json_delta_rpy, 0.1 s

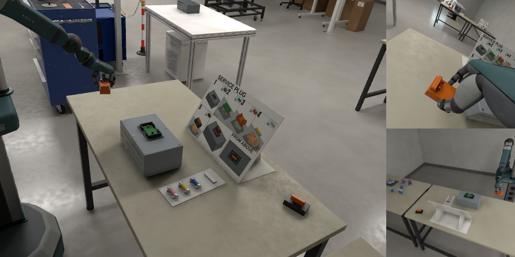R 75 560 192, -19 7 -98, 33 94 0, 25, tips 15 18 124, 16 72 125, 6 44 63. Base. Camera 1316 152 816, -68 50 -54, 54 84 9

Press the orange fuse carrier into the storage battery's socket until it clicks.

{"arm": {"grip": 0.10}, "base": {"forward": 26.2, "left": 0.2, "turn_left": 0.8}}
